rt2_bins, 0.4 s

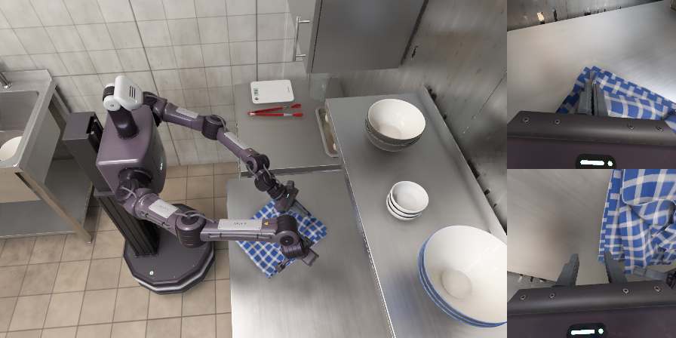R 675 -424 965, 33 27 -90, -64 77 0, 40. L 698 -244 921, 71 -44 -56, -53 -85 0, 2. Camera 463 -913 2172, 3 59 -81, 100 -8 -2

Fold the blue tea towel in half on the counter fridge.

0 128 128 128 128 128 128 161 80 142 177 128 128 128 253
